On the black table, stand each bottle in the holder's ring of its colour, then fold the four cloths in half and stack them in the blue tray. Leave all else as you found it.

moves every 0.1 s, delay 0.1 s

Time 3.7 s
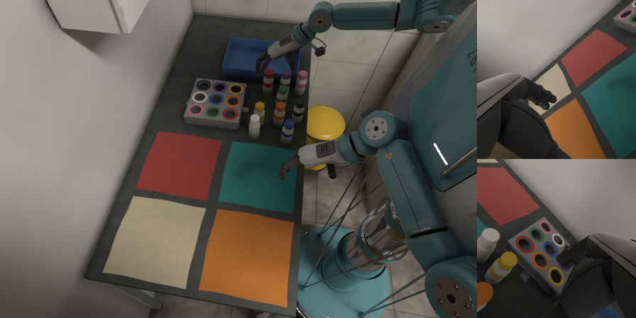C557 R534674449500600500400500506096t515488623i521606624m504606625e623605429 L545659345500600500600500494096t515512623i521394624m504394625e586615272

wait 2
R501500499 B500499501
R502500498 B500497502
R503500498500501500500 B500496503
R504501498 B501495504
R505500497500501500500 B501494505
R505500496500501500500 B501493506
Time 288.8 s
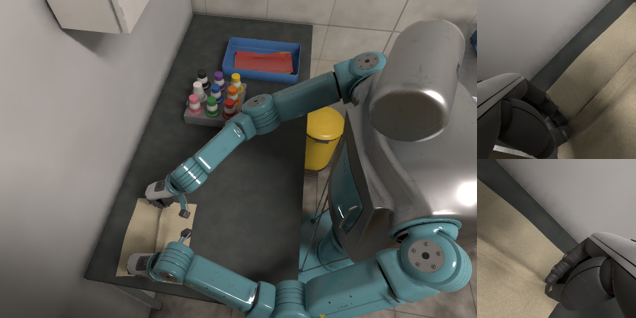C557 R446713348501600502401501517000t516548622i520559625m505560623e519667398 L441717301498600498599502488000t517458622i521443624m504443624e532685274

hold
Lt500492498i500508498m501503499
Lt501488495i500510496m501504498
Lt501487495i500511496
Li499511496m500505498
L501502500
Lt500487495
hold
Li500512496
Lt501486495
Lm500505498
L500503500
Lt500485494i498513495
Lm501505498
L501502500
R500499500 L501501500
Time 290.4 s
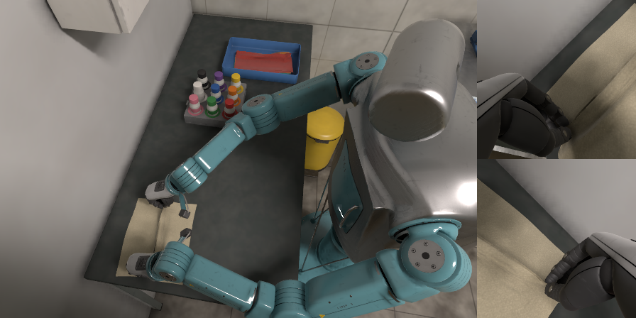C557 R446713348501600502401501517000t516548622i520559625m505560623e519667398 L441716301498600498599502488000t517459623i521444625m504446624e532685274

R500497500 L500500500
R500496500 L500497500
R500495500 L500494500
R500494500 L500491500
R500493500 L500490500
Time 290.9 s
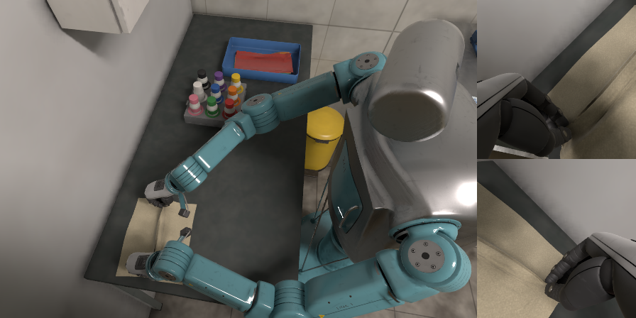C557 R446711348501600502401501517000t516548622i520559625m505560623e518666399 L441715301498600498599502488000t517459623i520444625m505447624e532685274

R500493500 L500489500
R499493500 L500489500
R499493500 L500490500
R500493500 L500490500
R501493500 L500491500
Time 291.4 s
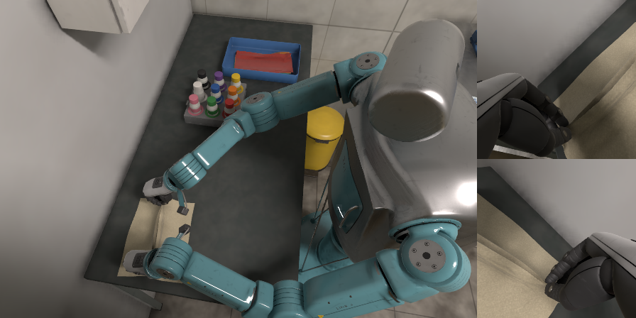C557 R446707348501600502401501517000t516548622i520559625m505560623e518665399 L441709301498600498599502488000t517459623i520444625m505447624e531683273

R500494500 L500491501
R500495500 L499492501
R500496499 L499493500
R500497500 L500496500
R500498500 L500498500
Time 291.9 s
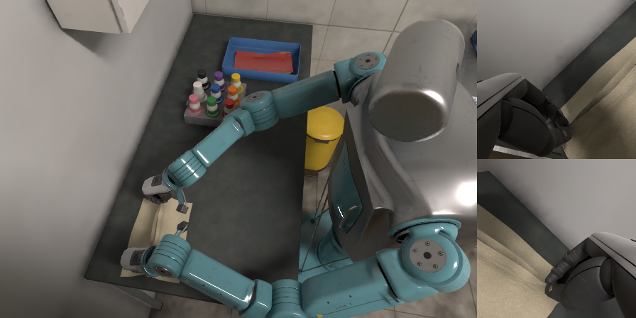C557 R446705348501600502401501517000t516548622i520559625m505560623e517663399 L441705301498600498599502488000t517459623i520444625m505447624e530681273

L500499500
hold
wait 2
R500497500 L500497500
R501493500 L501493500
R502487500 L501487500
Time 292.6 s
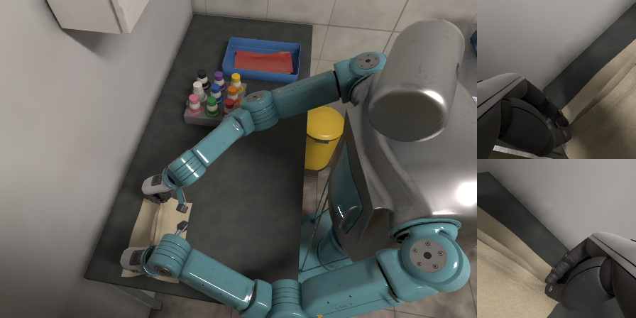C557 R446704348501600502401501517000t516548622i520559625m505560623e517663399 L441705301498600498599502488000t517459623i520444625m505447624e529681273

R503483500 L502483500
R506479500500501500500 L505478500500501500500
R511477500 L510476500
R517478501500501500500 L517477500
R523482501e498498512 L522482501
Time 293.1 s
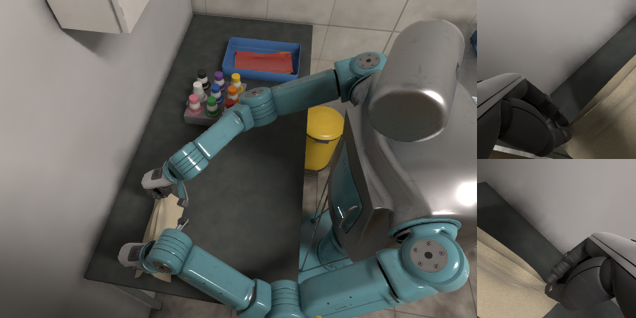C557 R449695348501600502402501518000t516548622i520559625m505560623e516660401 L444695301498600498599502487000t517459623i520444625m505447624e528679272

R527488501 L525488502500501499500
R529492501 L527492502
R530495502500501499500e499499512 L529494501
R530496501e497491514 L529495501500501499500
R530496502501501499500e497489514 L528495502
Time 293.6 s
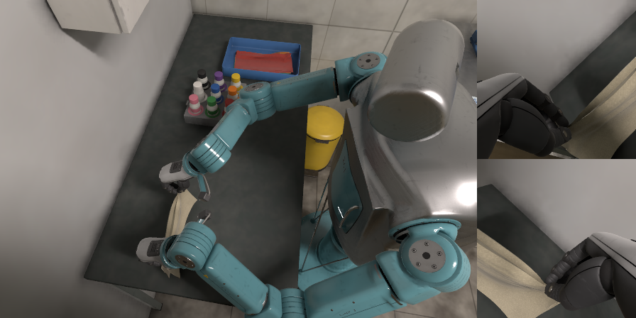C557 R463688349501600502402500519000t516548622i520559625m505560623e516661407 L457688302498600498599502486000t517459623i520444625m505447624e532683269

R529496502e498490511 L527496502
R525497501500501499500e498490509 L524497501
R520498501e498489507 L520497501500501500500
R515498500e498490505 L514498501
R510498500e498492503 L509498501
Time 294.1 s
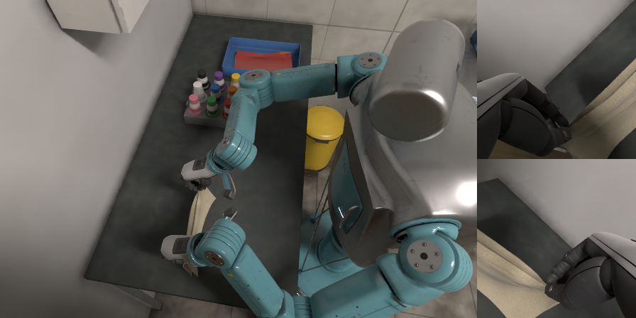C557 R476686349501600502402501520000t516548622i520559625m505560623e515656413 L470686302498600498599502485000t517459623i520444625m505447624e536687266

L505499500
hold
R500500500
hold
hold
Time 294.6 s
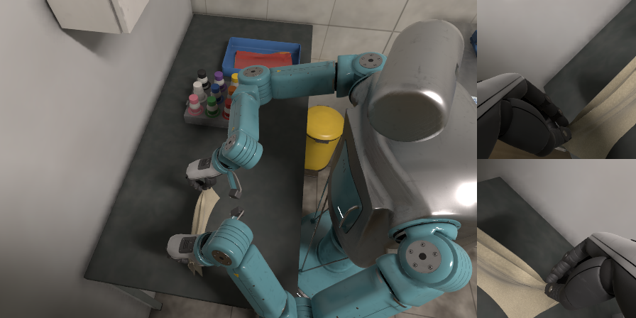C557 R479686350502600502402501520000t516548622i520559625m505560623e514654414 L473686303498600498599502484000t517459623i520444625m505447624e537688265

hold
hold
hold
hold
hold
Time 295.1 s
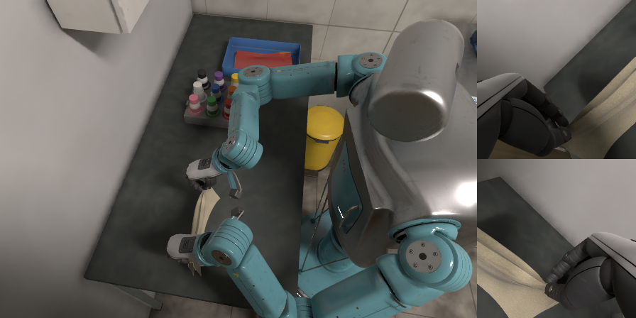C557 R479686350502600502402501520000t516548622i520559625m505560623e514654414 L473686303498600498599502484000t517459623i520444625m505447624e537688265

hold
hold
hold
hold
hold
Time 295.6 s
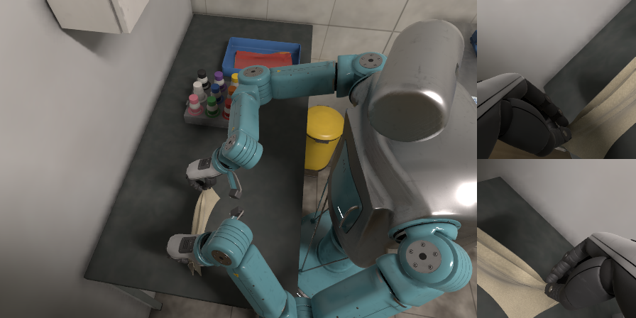C557 R479686350502600502402501520000t516548622i520559625m505560623e514654414 L473686303498600498599502484000t517459623i520444625m505447624e537688265

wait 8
R500501500
L500501500
Re502497500 Le503496498
Re504495501 Le506493498
Re505493501 L500500500e508492499
R500502500e506493501 Le509492500
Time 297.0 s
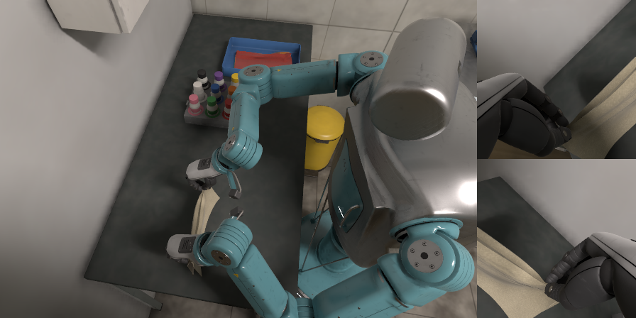C557 R479686350502600502402501520000t516548622i520559625m505560623e515653414 L472686303498600498599502484000t517459623i520444625m505447624e538686265

Re507492501 Le511491500
Re508490501 L500501500e512489499
Re508488500 Le513487499
Re509488500 Le513486500
Re509488500 Le513485500
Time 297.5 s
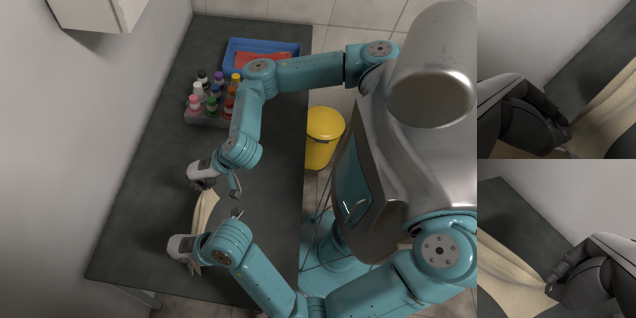C557 R479686350502600502402501520000t516548622i520559625m505560623e518648415 L473686303498600498599502484000t517459623i520444625m505447624e544681264

Re509488500 Le513485500
Re509487499 Le512484500
Re509487499 Le512484501
Re509487499 Le512484501
Re508487498 L500500500e511483501
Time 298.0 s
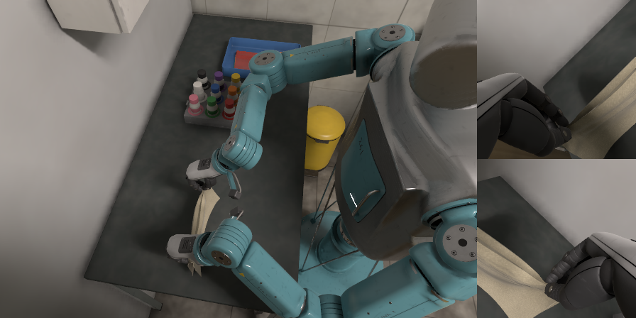C557 R479686350502600502402501520000t516548622i520559625m505560623e523641414 L472686303498600498599501484000t517459623i520444625m505447624e550673265

Re508486498 Le510483501
R500499500e508486498 Le510483502
Re508487497 Le510483502
Re507487497 L500499500e508483502
Re506490498 Le507486502
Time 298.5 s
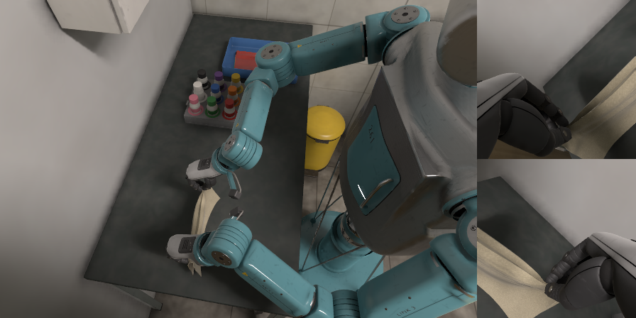C557 R479686350502600502402501520000t516548622i520559625m505560623e527634413 L472686303498600498599502484000t517459623i520444625m505447624e556664265

Re505492498 Le505489502
R500499500 L500499500
R500498500500500501500e502495499 Le502494501
Re502496499
hold
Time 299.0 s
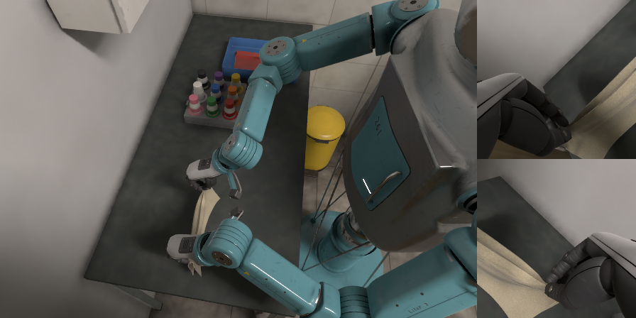C557 R479686350501600502402501520000t516548622i520559625m505560623e530630412 L473686303498600498599501484000t517459623i520444625m505447624e558659266

R501501500
hold
hold
hold
hold
hold
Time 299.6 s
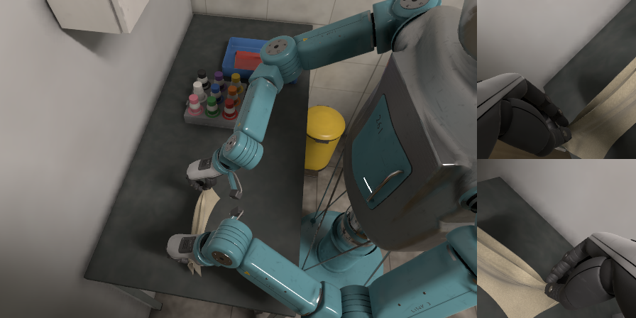C557 R479686350501600502402501520000t516548622i520559625m505560623e530630412 L473686303498600498599502484000t517459623i520444625m505447624e559658266

R500498500 L500499500
R500493500e506506499 L500494500e500495502
R500485500e512508496 L500485500e501487504
R500478500e516504494 L500477500e502480505
R500473500e515498493 L501473500e501477505
R501473500e513494493 L501473500e501477504
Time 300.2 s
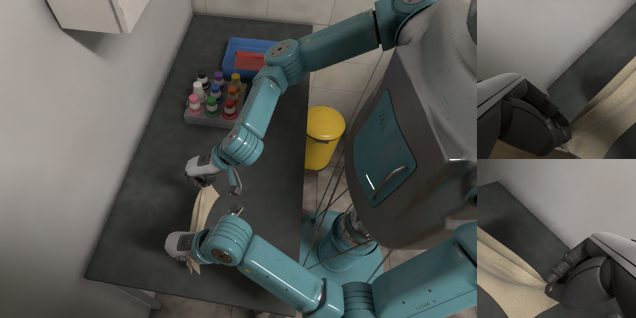C557 R479680350501600502402501520000t516547622i520559625m505560623e534631410 L472680303498600498599502484000t517459623i520444625m505447624e559653267

R500477500e512492493 L500477500e501478504
R500480500e511490493 L499479500e501478504
R500480500e511489492 L500480500e502478504
R500478500e512489491 L500479500e502478504
R500480500e513491490 L500480500e502478504
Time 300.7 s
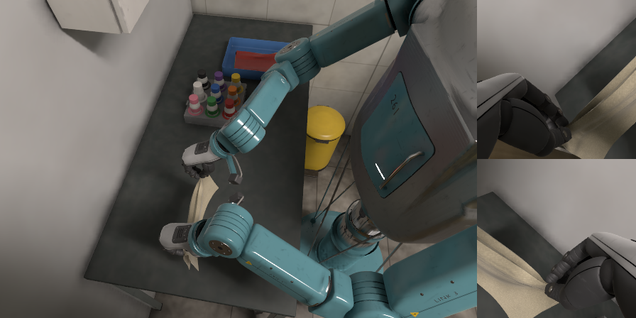C557 R479668350501600502402501520000t516547622i520559625m505560623e540627407 L472667303498600498599502484000t517459623i520444625m505447624e560641270

R500485500e514492489 L500484500e503480504
R500492500e514498489 L500492500e503487504
R500498500e509503492
hold
hold
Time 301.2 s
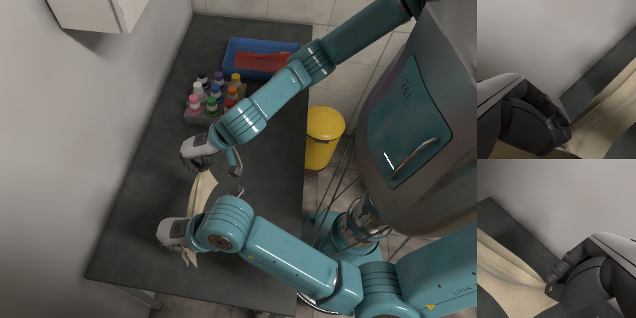C557 R479661350501600502402501520000t516547622i520559625m505560623e547624402 L473661303498600498599502484000t517459623i520444625m505447624e561633271

hold
hold
hold
hold
hold
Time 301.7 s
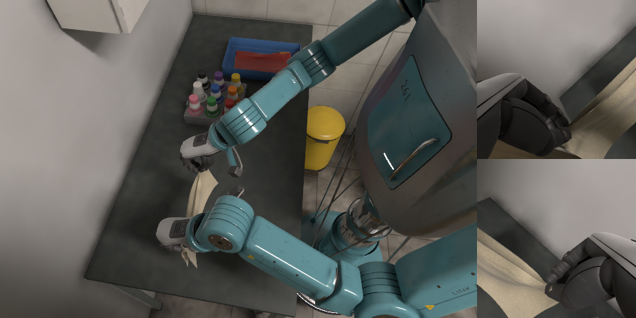C557 R479661350501600502402501520000t516547622i520559625m505560623e547625402 L473661303498600498599502484000t517459623i520444625m505447624e561634271

hold
hold
hold
hold
hold
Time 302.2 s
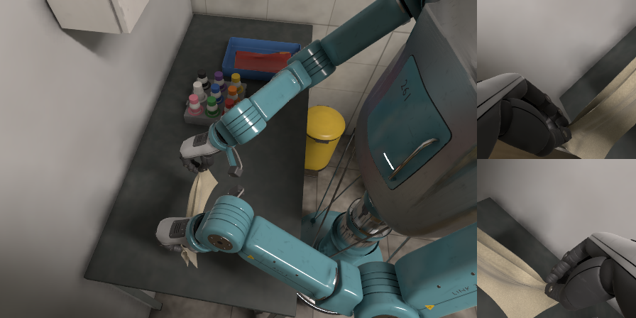C557 R479661350501600502402501520000t516547622i520559625m505560623e547625402 L472661303498600498599502484000t517459623i520444625m505447624e561634271

hold
hold
hold
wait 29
B501497497
B503486488
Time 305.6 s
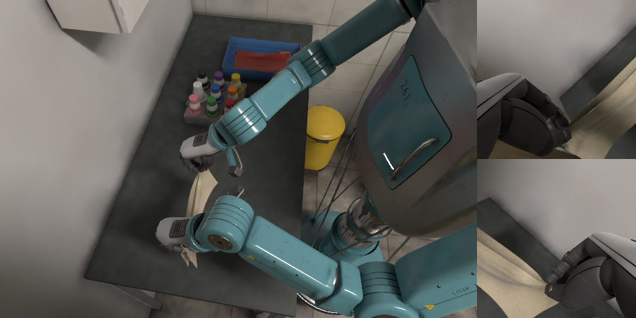C557 R479661350501600502402501520000t516547622i520559625m505560623e547625402 L472661303498600498599502484000t517459623i520444625m505447624e561634271

B506470475
B508456464
B509450459
L500499503499500500500 B509450459
L501500498 B508458465
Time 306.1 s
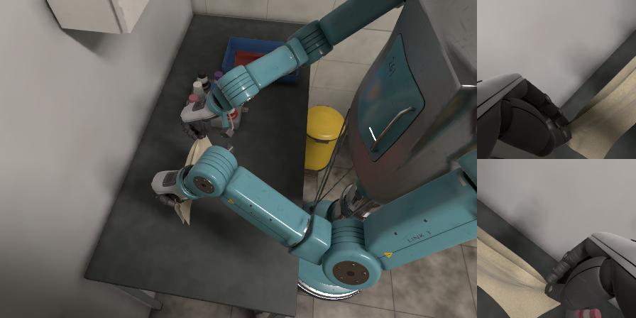C557 R476661381501600502405501530000t516547622i520559625m505560623e549625425 L465661335498600498597502474000t517459623i520444625m505447624e550634294

B506471475
B503487489
hold
hold
hold
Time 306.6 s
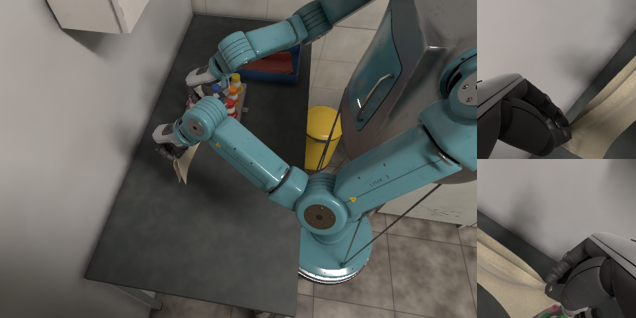C557 R477661405501600502407501537000t516547622i520559625m505560623e552625443 L462661360498600497594501467000t517459623i520444625m505447624e543633313

hold
hold
hold
hold
hold
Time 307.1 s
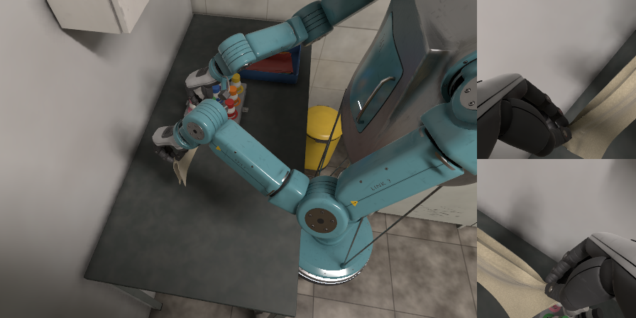C557 R477661403501600502407501537000t516547622i520559625m505560623e552625443 L462661358498600498594502467000t517459623i520444625m505447624e543634312

hold
hold
hold
hold
R502500498500501500500 L501500499500501500500
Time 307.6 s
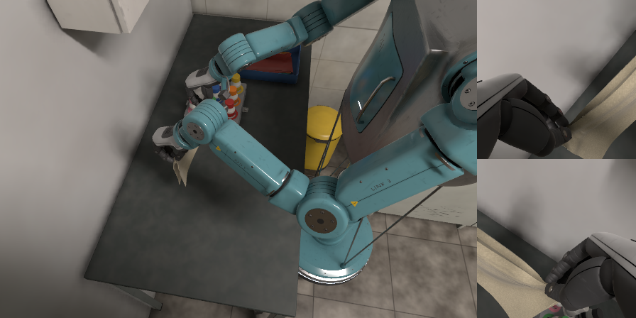C557 R477661403501600502407500537000t516547622i520559625m505560623e552625443 L462661358498600498594502467000t517459623i520444625m505447624e543634312

R505500496 L503500496
R509500492500502500500 L505500493500502500500
R513500489500504500500 L507500491500504500500
R517500486500505500500e502502494 L510500488500505500500
R520500483500506500500e499499495 L512501486500506500500
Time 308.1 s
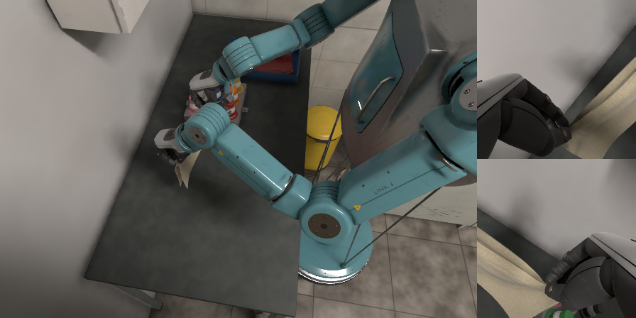C557 R480661400501600502408500540000t516547622i520559625m505560623e554626441 L464661356497600498593502464000t517459623i520444625m505447624e545634309

R522500480500506500500e496496495 L513500484500506500500
R524500478500507499500e495494493 L513500483500507500500
R524500478500507499500e494493492 L514501483500507499500
R525501477500507500500e493492490 L514501483500507499500
R525500477500507500500e493492488 L514500483500507500500
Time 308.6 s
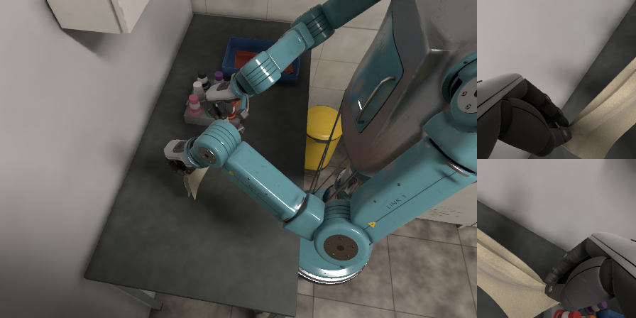C557 R492661390502600502414500551000t516547622i520559625m505560623e552624438 L471661348497600498588502453000t517459623i520444625m505447624e550635299

R525500477500507499500e494491486 L514500483500507500500
R524500478500507499500e494490484 L515500483500507500500
R524500477500507499500e495490482 L515500484500507500500
R524500477500507499500e495489480 L515501484500507499500
R524500477500507500500e491482480 L514501484500507499500
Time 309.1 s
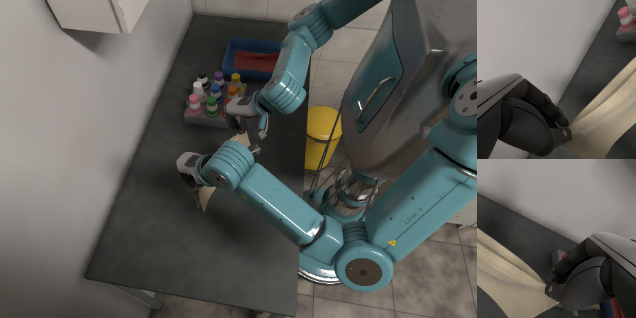C557 R505661378502600501421500561000t515548622i520559625m505560623e549620431 L478661339496600498582502442000t517459623i520444625m505447624e557635289

R522500478500507500500e489476481 L514500485500507500500
R520500481500506499500e491478481 L513500486500506500500
R517500484500505499500e495483482 L511500488500505500500
R514500487500504499500e498488485 L508501491500504499500
R510500490500503500500e499492488 L506501494500503499500
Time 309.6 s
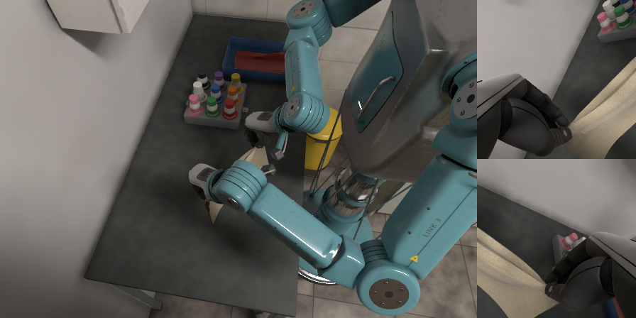C557 R516662368502600502428500570000t515548622i520559625m505560623e545610421 L485661332496600499575502434000t517459623i520444625m505447624e563632280

R507500493500502500500e500495492 L504500496500502500500
L502500497500501500500
hold
L500500500
hold
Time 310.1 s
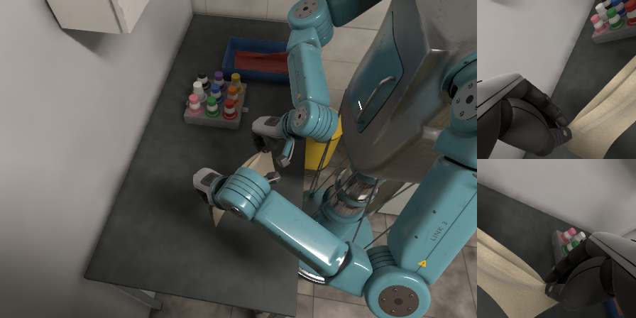C557 R519662365502600502431500572000t515548622i520559625m505560623e545608417 L487662329497600499573502431000t517459623i520444625m505447624e565631278

hold
hold
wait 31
B500500498
B501498490
B503494476
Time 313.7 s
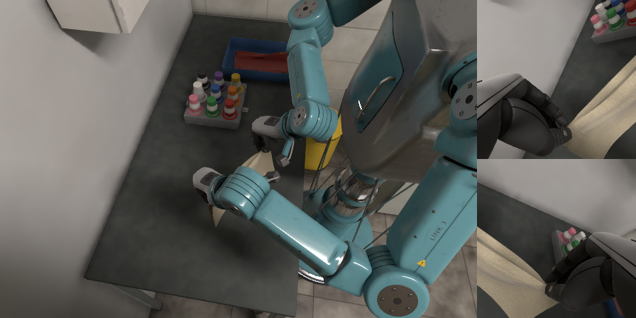C557 R519662365502600502431500572000t515548622i520559625m505560623e545608417 L487662330497600499572502431000t517459623i520444625m505447624e565631278

B504490461
B506487448
R500500501 B507485439
B507484432
B507483429
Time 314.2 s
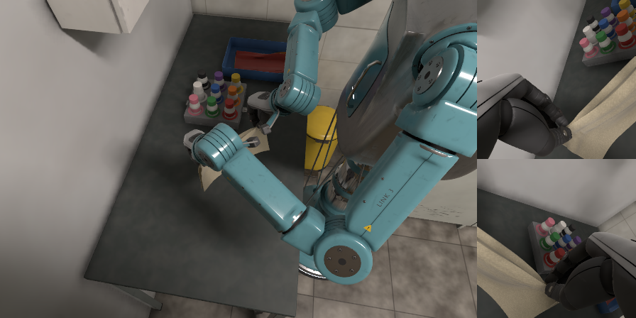C557 R516662388502600501445500584000t515548622i520559625m505560623e550608432 L478662360497600500559501419000t518459623i520444625m505447624e548631292

B507482429
B507483433
B506485441
B505488452
B504492464
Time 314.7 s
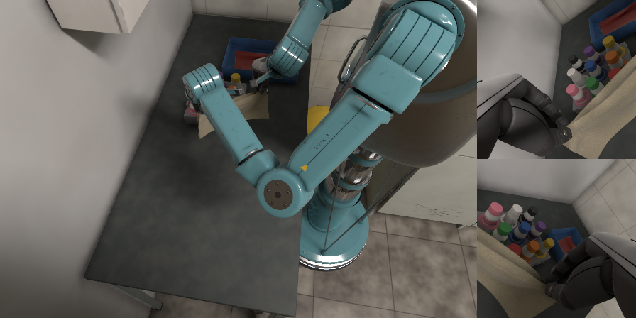C557 R520662420502600500468501595000t515548622i520559625m505560623e564608455 L476662402497600500537501407000t518459623i520444625m505447623e526631320

B502495478
B501498490
B502499490
B505497477
B509494461
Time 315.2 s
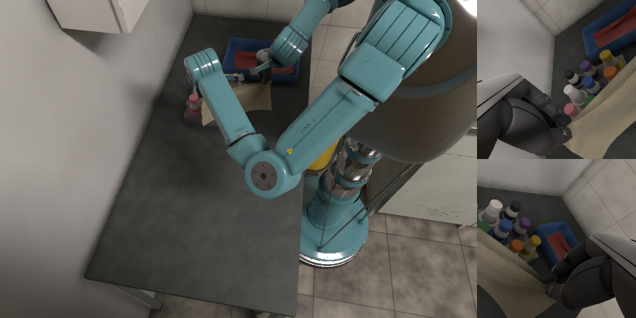C557 R522661428502600500475500597000t515548622i520559625m505560623e570608461 L477661413497600501530502404000t518459623i520444625m505448623e520631330

B512491448
B513489439
B514488432
B515488429
B515488430
